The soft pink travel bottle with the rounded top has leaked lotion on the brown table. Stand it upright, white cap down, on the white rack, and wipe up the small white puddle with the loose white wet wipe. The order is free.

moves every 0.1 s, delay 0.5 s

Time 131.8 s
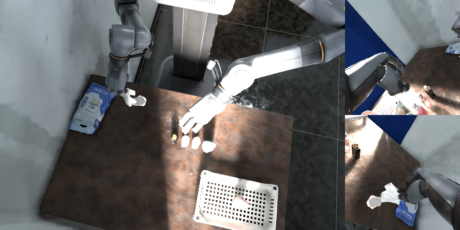C570 R456715357498599513467512406000t513540624i524550625m506548625r487548621e452708449 L517696316474595482566532568030t517477623i526430624m506430625r487460566e629644369

R500500500 L533496483500492497500
L523497488500494498500
L512498494
L504499498500499499500
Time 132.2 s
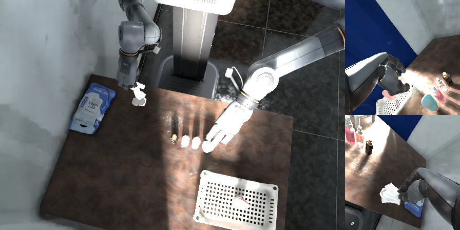C570 R463719364501598518468517407000t513540624i524550625m506548625r487548621e455708456 L537694306482596478554528580030t517477623i526430624m506430625r487460566e635633378

L500500500
hold
hold
hold
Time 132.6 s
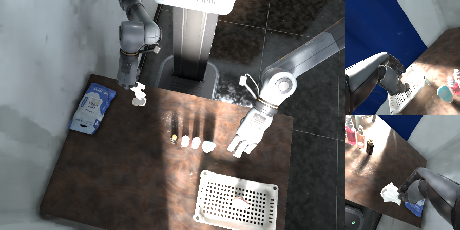C570 R463719364501598518468517407000t513540624i524550625m506548625r487548621e455708456 L550692300487597477545526585030t517477623i526430624m506430625r487460566e637627383

hold
hold
hold
hold
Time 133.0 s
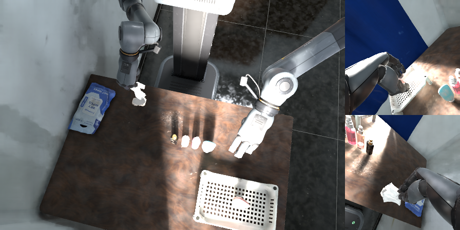C570 R463719364501598518468517407000t513540624i524550625m506548625r487548621e455708456 L551692299488597477545526586030t517477623i526430624m506430625r487460566e637626383

hold
hold
hold
hold
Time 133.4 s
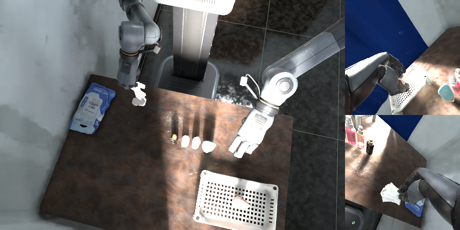C570 R463719364501598518468517407000t513540624i524550625m506548625r487548621e455708456 L551692299488597477545526586030t517477623i526430624m506430625r487460566e637626383

hold
hold
hold
hold
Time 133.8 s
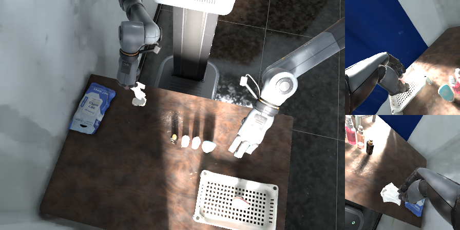C570 R463719364501598518468517407000t513540624i524550625m506548625r487548621e455708456 L551692299488597477545526586030t517477623i526430624m506430625r487460566e637626383

hold
hold
hold
hold
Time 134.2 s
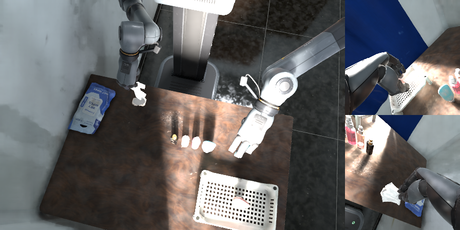C570 R463719364501598518468517407000t513540624i524550625m506548625r487548621e455708456 L551692299488597477545526586030t517477623i526430624m506430625r487460566e637626383

hold
hold
hold
R499505498501498499500t505512497i499493498m500496498
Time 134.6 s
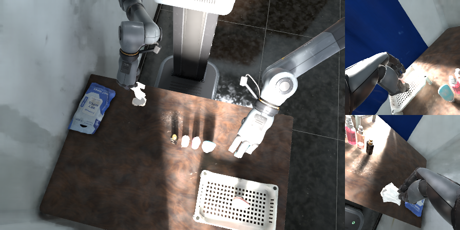C570 R463719364501598518468517407000t513540624i524550625m506548625r487548621e455708456 L551692299488597477545526586030t517477623i526430624m506430625r487460566e637626383

R498510495502497498500t505510497
R497512492502498498500i499494498
R497512490t504508498
R498512490501499500500m500496498
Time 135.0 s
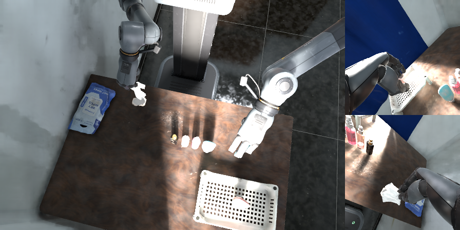C570 R463719364501598518468517407000t513540624i524550625m506548625r487548621e455708456 L551692299488597477545526586030t517477623i526430624m506430625r487460566e637626383

R498511490t504508498i500494498
R498510490
R498510490t504507498
R497510491
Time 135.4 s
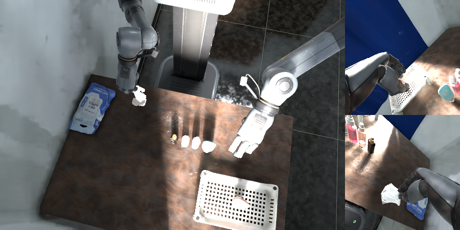C570 R462724361503598521471521407000t513540624i524551625m506549626r487548621e455708454 L551692299488597477545526586030t517477623i526430624m506430625r487460566e637626383

R497510491
R498510491i500495498
R498509491
R499509492
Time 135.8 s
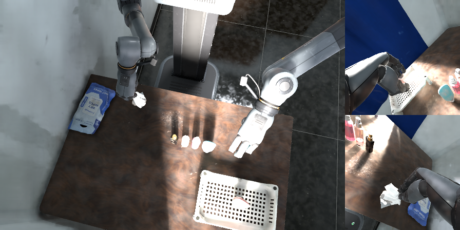C570 R462728357502598522472521406000t513540624i524551625m506549626r487548621e454708452 L551692299488597477545526586030t517477623i526430624m506430625r487460566e637626383

R499510493
R498510494
R498509494
R499509494
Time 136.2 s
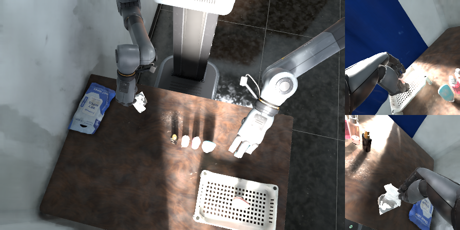C570 R460732353502598522472521407000t513540624i524550625m506549626r487548621e454709449 L551692299488597477545526586030t517477623i526430624m506430625r487460566e637626383

R499508494
R499508495
R499508496
R498508496
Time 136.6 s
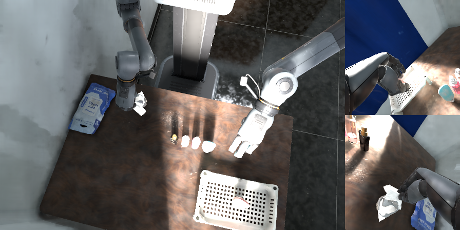C570 R460737350502598522472521407000t513539624i524550625m506549626r487548621e454709447 L551692299488597477545526586030t517477623i526430624m506430625r487460566e637626383

R498508495
R499508496
R500508496
R499508496
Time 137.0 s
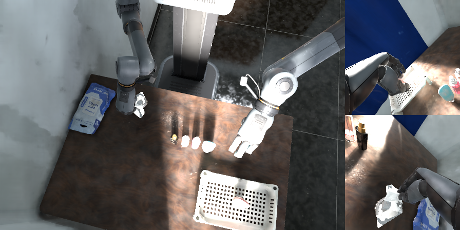C570 R459741347502598522472521407000t513539624i524550625m506549626r487548621e453709446 L551692299488597477545526586030t517477623i526430624m506430625r487460566e637626383

R499508496
R499508495
R499508496
R500505498
